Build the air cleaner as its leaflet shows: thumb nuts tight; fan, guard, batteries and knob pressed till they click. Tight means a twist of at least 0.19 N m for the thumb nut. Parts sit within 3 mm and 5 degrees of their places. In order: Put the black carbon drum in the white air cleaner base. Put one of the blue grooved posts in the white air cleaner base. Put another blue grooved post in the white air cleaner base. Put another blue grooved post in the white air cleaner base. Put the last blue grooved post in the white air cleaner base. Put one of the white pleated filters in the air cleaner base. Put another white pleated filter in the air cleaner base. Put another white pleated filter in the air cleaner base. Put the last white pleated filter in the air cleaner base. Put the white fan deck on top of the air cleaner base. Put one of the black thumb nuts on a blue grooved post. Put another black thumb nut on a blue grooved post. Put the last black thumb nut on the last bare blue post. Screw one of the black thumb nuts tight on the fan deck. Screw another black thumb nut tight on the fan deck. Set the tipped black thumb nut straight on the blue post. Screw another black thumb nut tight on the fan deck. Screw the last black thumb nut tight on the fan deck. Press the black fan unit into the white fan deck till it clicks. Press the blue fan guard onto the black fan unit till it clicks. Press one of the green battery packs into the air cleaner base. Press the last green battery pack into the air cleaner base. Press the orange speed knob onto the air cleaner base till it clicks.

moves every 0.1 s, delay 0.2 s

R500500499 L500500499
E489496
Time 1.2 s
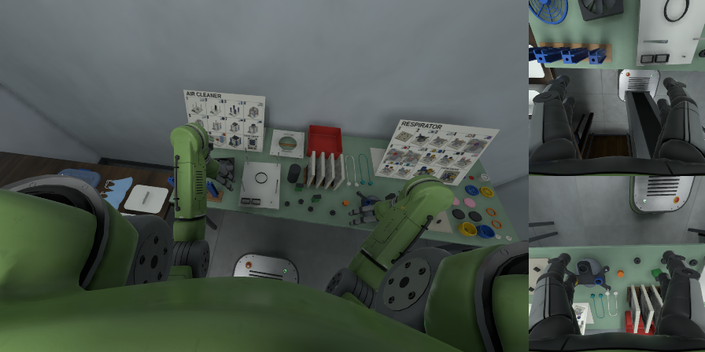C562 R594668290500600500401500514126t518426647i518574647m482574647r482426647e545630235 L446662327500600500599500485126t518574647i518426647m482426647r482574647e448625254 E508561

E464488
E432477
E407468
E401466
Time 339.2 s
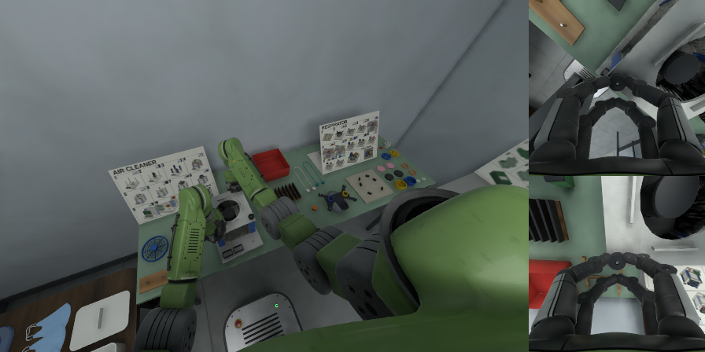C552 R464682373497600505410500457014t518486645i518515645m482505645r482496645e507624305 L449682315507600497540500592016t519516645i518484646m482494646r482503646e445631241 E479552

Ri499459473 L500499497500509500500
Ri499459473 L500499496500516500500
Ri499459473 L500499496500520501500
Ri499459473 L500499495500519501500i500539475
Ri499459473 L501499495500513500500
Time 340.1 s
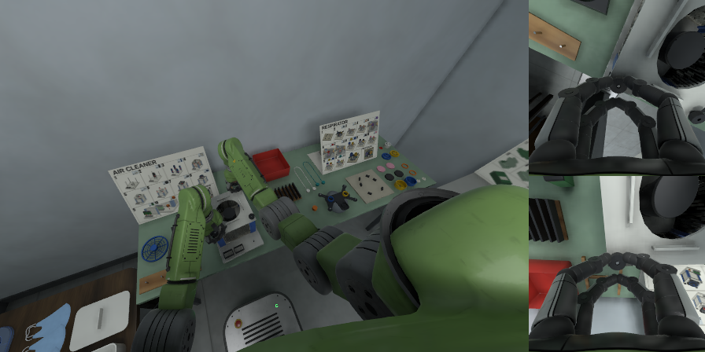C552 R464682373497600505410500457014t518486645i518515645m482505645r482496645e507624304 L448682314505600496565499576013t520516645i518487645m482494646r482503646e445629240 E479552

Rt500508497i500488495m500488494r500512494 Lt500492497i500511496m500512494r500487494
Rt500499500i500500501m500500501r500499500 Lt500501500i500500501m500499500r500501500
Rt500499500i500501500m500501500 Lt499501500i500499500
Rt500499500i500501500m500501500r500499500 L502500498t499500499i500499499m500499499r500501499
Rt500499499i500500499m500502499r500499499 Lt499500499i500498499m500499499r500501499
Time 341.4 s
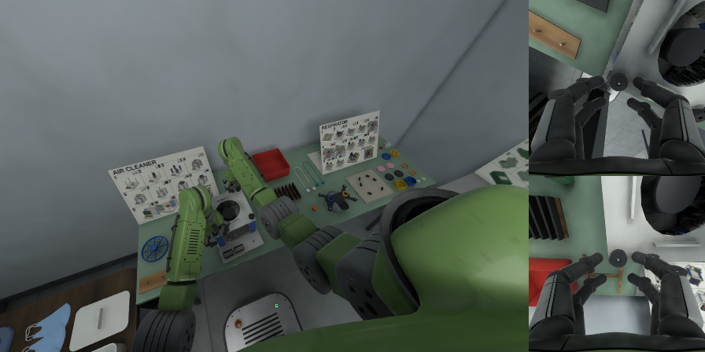C552 R463682374497600507410500457036t518475646i518527647m482524646r482475646e507624304 L449682314506600496565499576037t518527647i518474646m482475647r482525646e445629239 E479552

Lt500499500
Ri500499500m500499500r500501500
Rm500500501
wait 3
Rm500500499
R500499499
hold
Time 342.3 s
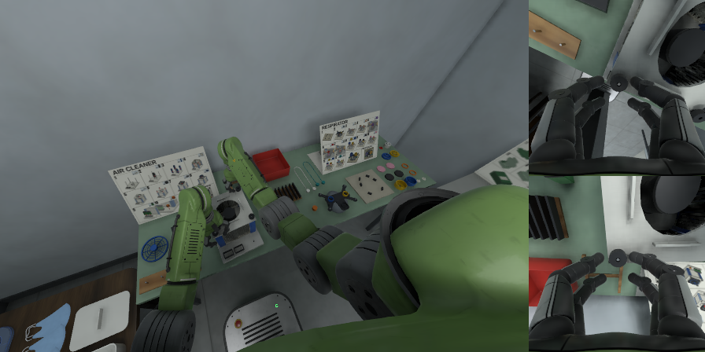C552 R463681374497600507410500457034t518475646i518525647m482525646r482475646e507624304 L449682314506600496565499576035t519526647i518474646m482475647r482525646e445629239 E479552

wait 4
R500500500t500504500i500495500m500496500r500505500
R499500501
Rt500504500i500495500m500496500r500505500
Rt500504500i500495500m500496500r500505500
Rt500504500i500495500m500496500r500505500
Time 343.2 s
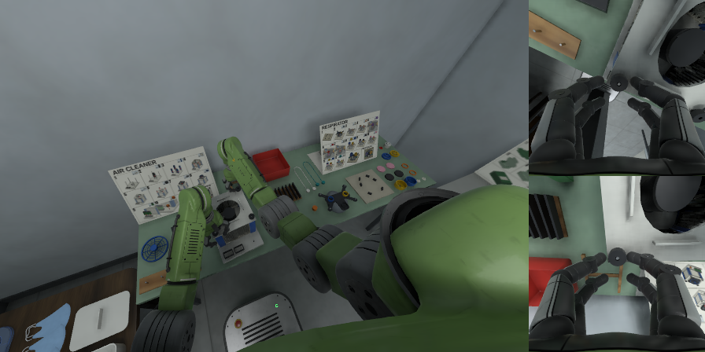C552 R463682374497600506410500457026t518479646i518521647m482521646r482480646e506623305 L449682314506600496565499576035t519526647i518474646m482475647r482525646e445629239 E479552

Rt500504500i500500499m500496500r500505500
Rt500499500i500501499m500496500r500505500
Rm500496500r500505500
Rm500496500r500505500
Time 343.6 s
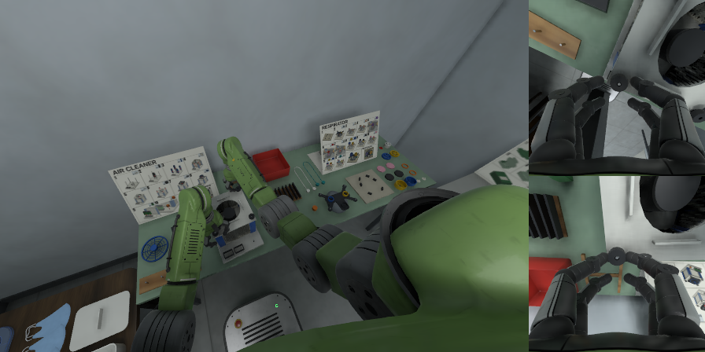C552 R463682374497600507410500457023t518482646i518520646m482517646r482486647e506623305 L449682314506600496565499576035t519526647i518474646m482475647r482525646e445629239 E479552

Ri500501500m500496500r500505500
Rm500496500r500505500
Rm500496500r500505500
Rm500496500r500504500
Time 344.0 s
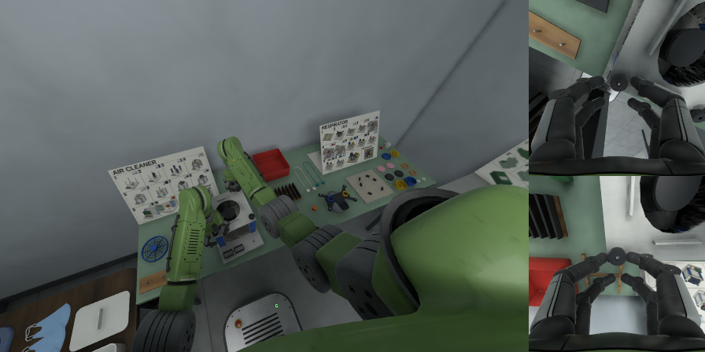C552 R463682374497600507410500457025t518480646i518521646m482512646r482492647e506623305 L449682314506600496565499576035t519526647i518474646m482475647r482525646e445629239 E479552

Rm500496500r500503500
Rm500496500
Rm500495500
Rt500506498i500491497m500491496r500510495
Rt500519493i500473489m500474485r500528484
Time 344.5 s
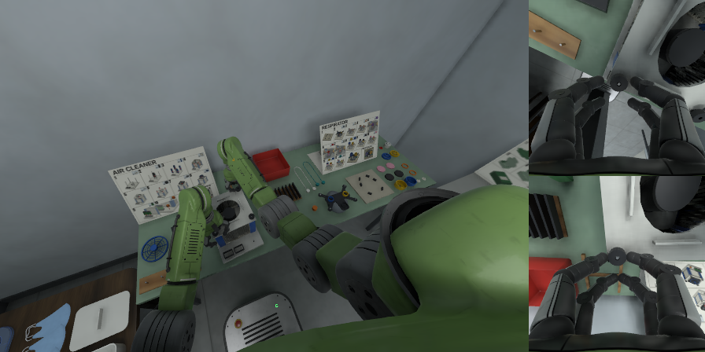C552 R463682374497600507410500457025t518480646i518521646m482508647r482494647e506623305 L449682314506600496565499576035t519526647i518474646m482475647r482525646e445629239 E479552

Rt500500501i500502501m500497500r500501500
Rt500509497i500485495m500482491r500518491
R501499499500501500500t500522489i500469484m500466478r500533477
R502499499500508500500t500530482i500458473m500457465r500543464
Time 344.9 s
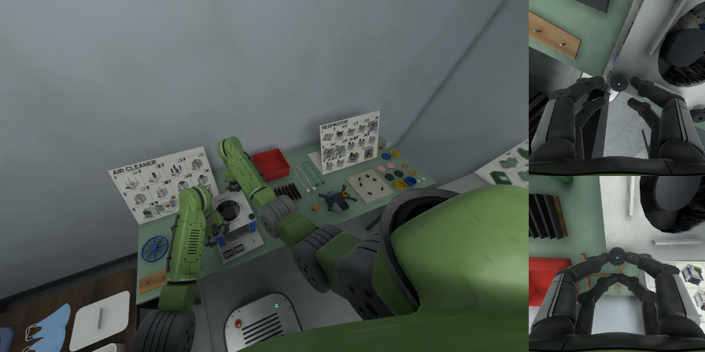C552 R463682374497600507410500457020t518483646i518519646m482507647r482495647e506623305 L449682314506600496565499576035t519526647i518474646m482475647r482525646e445629239 E479552

R503499500500516500500t500529483
R503499500500520500500t500529483i500458473m500457465r500543464
R503498499500520500500i500458474m500457466
R502498499500513500500t501529484
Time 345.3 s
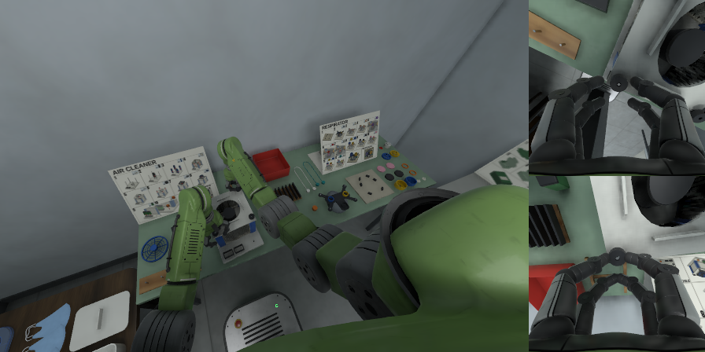C552 R464682374498600507403500475016t518485645i518517645m482505646r482496646e506624305 L449682313506600496565499576035t519526647i518474646m482475647r482525646e445629239 E479552

hold
hold
hold
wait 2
R500497499
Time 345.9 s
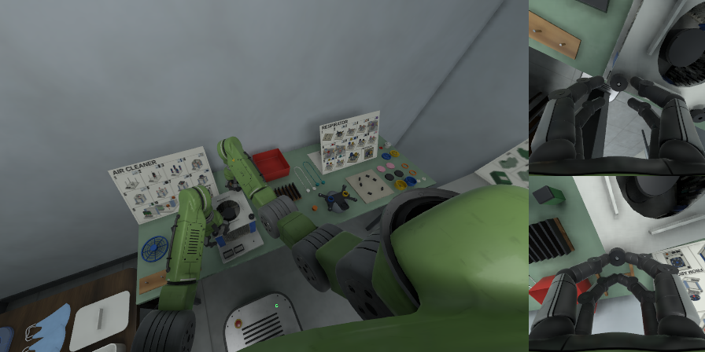C552 R464682374499600507401500485016t517485645i518517645m482505646r482496646e506624305 L449682313506600496565500576035t519526647i518474646m482475647r482525646e445629239 E479552

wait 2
R502498499500509500500
R503498499500518500500
R503498499500522500500
R503498499500521500500
R502498499500514500500i499459474
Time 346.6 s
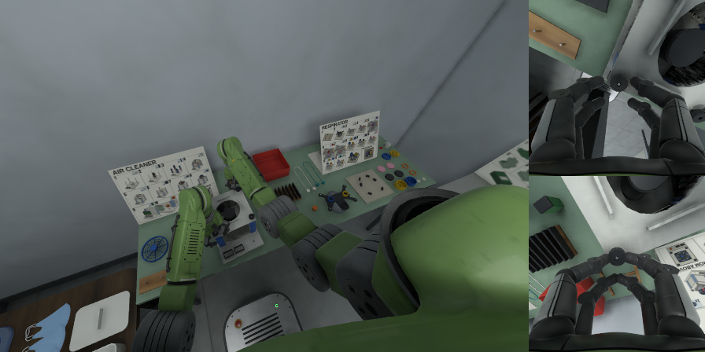C552 R465682374501600507400500504016t517485645i518517645m482505646r482496646e506624305 L449682313506600496565499576035t519526647i518474646m482475647r482525646e445629239 E479552

Ri499459474
R501498499i499459474
Rt502530483i498459474
R501498499500503500500i498459474
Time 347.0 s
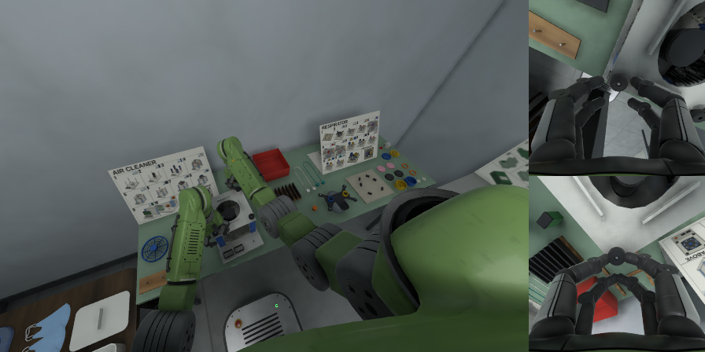C552 R465682374501600507401500515017t517485645i518517645m482505646r482496646e506624305 L449682313506600496565500576035t519526647i518474646m482475647r482525646e445629239 E479552

R502498498500510500500i498459474
R503498498500517501500i498459474
R503498498500521501500i498459474
R503498498500521500500i498459474
R502498498500514500500i498459474
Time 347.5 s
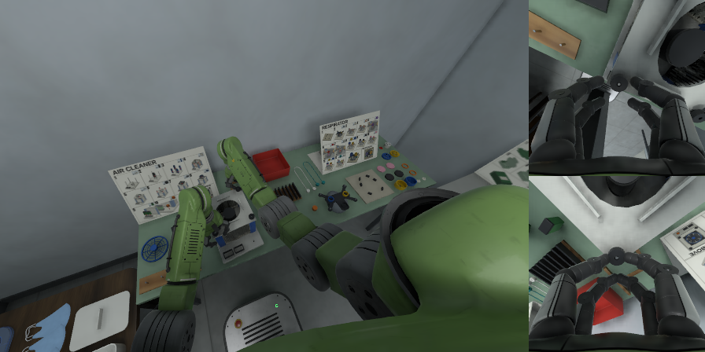C552 R466682374502600507404500529017t517484645i518517645m482505646r482496646e507625305 L449682313506600496565499576035t519526647i518474646m482475647r482525646e445629239 E479552

Ri498460475
Ri498461475
Ri498461475
Rt501522488i498469483m500466476r500535475
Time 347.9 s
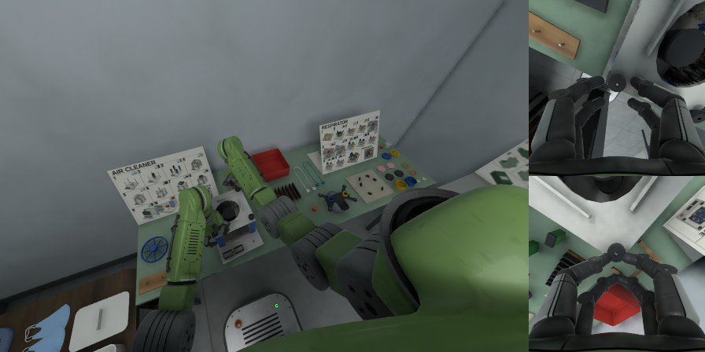C552 R467682374503600507410499544014t518486645i518515645m482505646r482496646e506625304 L448682313505600496565500576035t519526647i518474646m482475647r482525646e445629238 E479552

Rt500508497i499488496m500487494r500513494
Rt500499500i500500501m500500501r500499500
Rt500499500i500501500m500501500
Rt500499499i500501499m500501499r500499499
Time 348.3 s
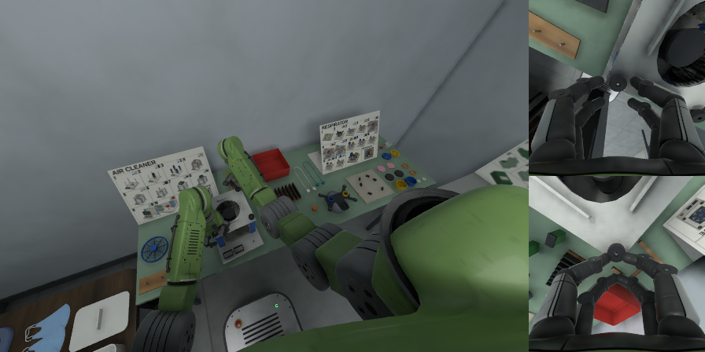C552 R467681374503600507410499544016t518484646i518516645m482506647r482495647e506625304 L449682313505600496565500576035t519526647i518474646m482475647r482525646e445629238 E479552

Rt500499499i500501499m500502499r500499499
Rt501496500i500505500m500506500r500494500
Rt501489500i500512500m500516500r500484500
Rt501488501i500512501m500516500r500483500
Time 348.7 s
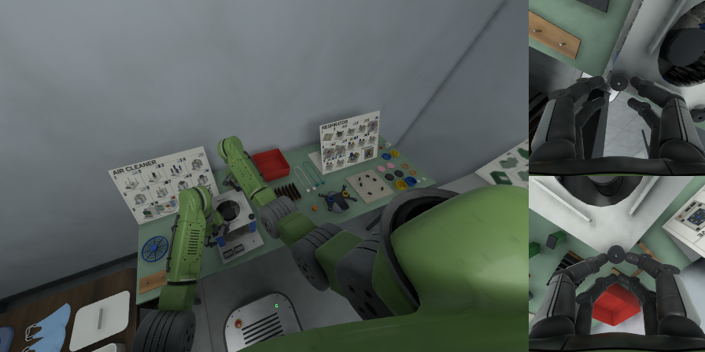C552 R467681374503600507410499544023t518480646i518519645m482509646r482493647e506625305 L449682313506600496565499576035t519526647i518474646m482475647r482525646e445629239 E479552

Rt500495501i500506501
Rt500501501i500499501
Rt500505500i500496500
Ri500496500
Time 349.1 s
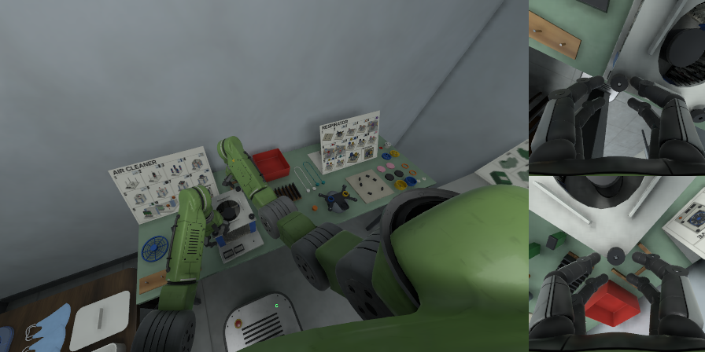C552 R467681374503600506410500544044t518470647i518530646m482524646r482476647e506625305 L449682314506600496565499576035t519526647i518474646m482475647r482525646e445629239 E479552

hold
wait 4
R501500499
hold
hold
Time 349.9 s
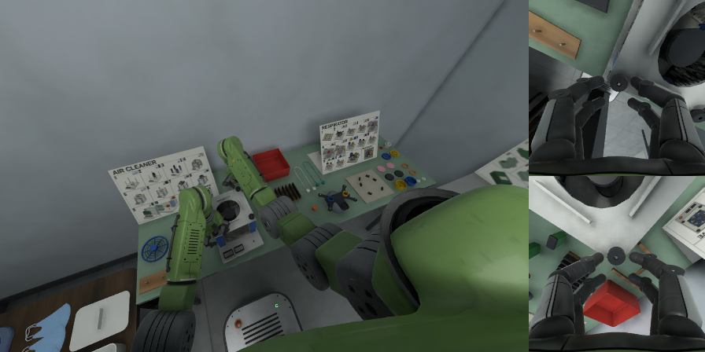C552 R467681374503600506410500544035t518474647i518525646m482525646r482475647e506625305 L449682314506600496565499576035t519526647i518474646m482475647r482525646e445629239 E479552

hold
R503489494500485499500t500505500i500496500m500496500r500504500 L496498505499481501500t500495500i500504500m500504500r500496500
R507480489499468498500t500508498i500488497m500488497r500512497 L491496511498461502500
R513483487498456498500t500501500i500499500m500499500r500502500e509497491 L485494513498451503500t500499500i500501500m500501500r500499500
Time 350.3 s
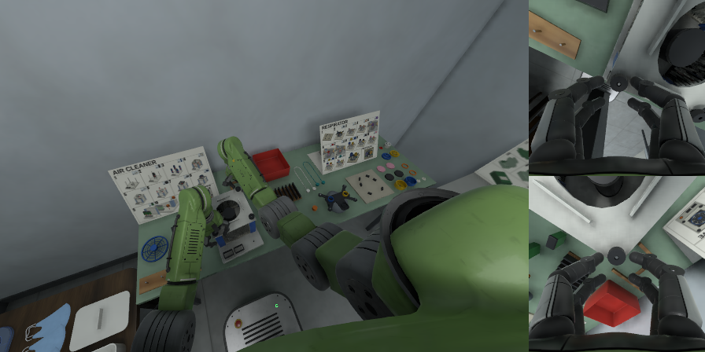C552 R467680374503600507407500538033t518476647i518525646m482525646r482476647e507625304 L448682314505600496558500581033t519524647i518475646m482475647r482524646e445630240 E479552

R520491487497450497500t500505499i500493498m500493498r500507498 L480494511498451503500t500494498i500509498m500510497r500491498
R527496488497448497500t500499501i500502501m500503501r500497501 L474494508499451503500t500499500i500502500m500501500r500499500
R530496491498448497500i500502501m500502501 L469495507499451503500t500496499i500504499m500505499r500496499
R532497492498448497500 L466495507499450503500t500502501i500498501m500503499r500503501
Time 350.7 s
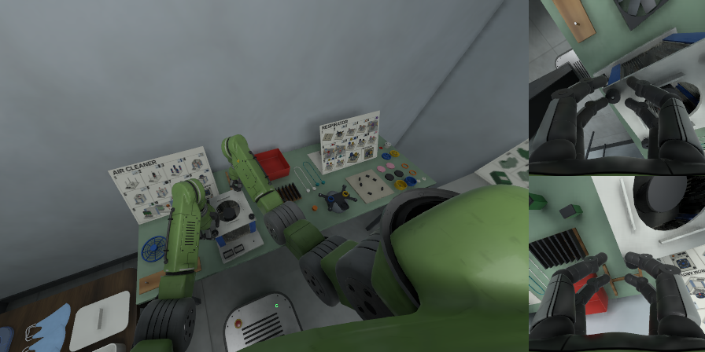C552 R474676369502600506404504471021t518481646i518518645m482518645r482483645e512625299 L440680319505600496492504600021t519519646i518481646m482476647r482518645e443631246 E479552

R532498492498448497500 L466494508499450502500m500506499
R530498491498447497500 L469495507499451502500
R526497489498447498500 L473495508499451503500m500499500
R520496486498447498500 L480495510499451503500
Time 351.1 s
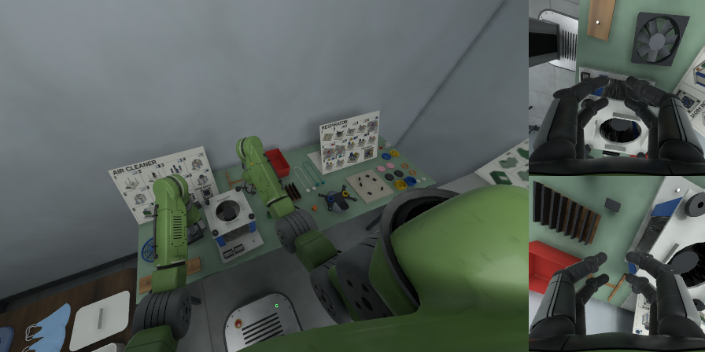C552 R487675365501600505450505414026t518479646i518521646m482521646r482479646e519626294 L426678322504600497429505570024t519520647i518480646m482480647r482521646e439632250 E479552

R514497484498448498500 L486494512499451502500
R505497482498448498500 L494494515500451502500
R497497479498447498500 L501494518500451502500
R490497476499447498500 L508495522500451502500
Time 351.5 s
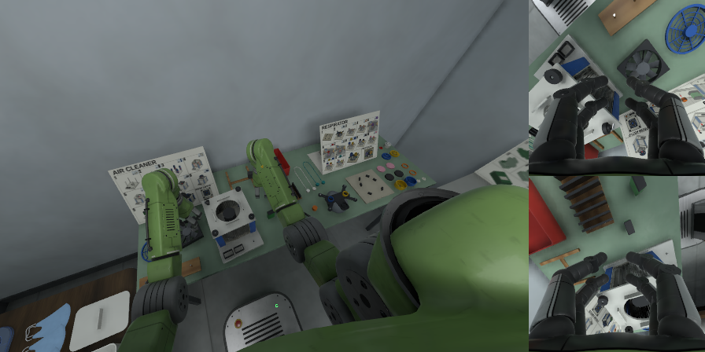C552 R493673360501600503522503402026t518479646i518521646m482521646r482479646e523625288 L420676328503600498400503507025t519521647i518480646m482479646r482521646e436632257 E479552

R486497474499447499500e500491485 L513495523500451501500
R483497473498448499500e499488486 L517494524500451501500
R482497472498448499500e499490487 L518494524500450501500e502498514
R483497473499448499500 L516494524500450501500e505491522
